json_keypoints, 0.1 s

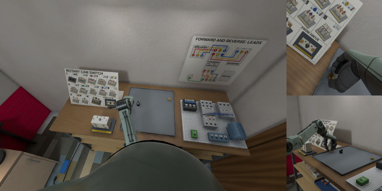R 565 241 24, 0 0 -100, 99 11 0, 26, tips 20 33 148, 30 78 150, 8 79 149, -13 48 79. Base. Camera 103 15 833, 60 13 -79, 21 -98 0
{"arm": {"points": [565.7, 241.1, 144.3, 542.3, 238.3, 24.4, 588.3, 243.3, 24.3], "thumb": [19.9, 33.5, 147.9], "index": [30.3, 78.4, 150.1], "middle": [8.2, 79.4, 149.2], "ring": [-13.5, 48.4, 78.9]}, "base": [0.0, 0.0, 0.000]}

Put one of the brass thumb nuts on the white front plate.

{"arm": {"points": [565.3, 241.3, 144.8, 540.3, 238.4, 24.8, 590.1, 243.8, 24.8], "thumb": [19.1, 31.7, 148.7], "index": [30.6, 80.3, 150.3], "middle": [8.2, 80.8, 149.5], "ring": [-13.5, 48.5, 80.1]}}
